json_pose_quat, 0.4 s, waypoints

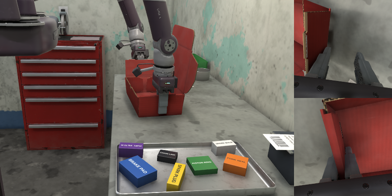R 478 -122 28, 1 3 -100, 6 100 3, 13. L 497 208 71, -2 -52 -86, 5 85 -52, 50. Base. Camera 163 -927 358, 29 90 -32, 95 -30 3
{"right": {"position": [0.478, -0.122, 0.028], "rotation": [0.003, 0.033, 0.999, 0.014], "gripper": 0.013}, "left": {"position": [0.497, 0.208, 0.071], "rotation": [0.004, -0.029, -0.963, 0.268], "gripper": 0.050}, "base": [0.000, 0.000, 0.000]}

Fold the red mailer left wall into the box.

{"right": {"position": [0.478, -0.122, 0.026], "rotation": [0.001, 0.029, 1.000, 0.002], "gripper": 0.006}, "left": {"position": [0.494, 0.163, 0.104], "rotation": [0.002, -0.029, -0.961, 0.274]}}
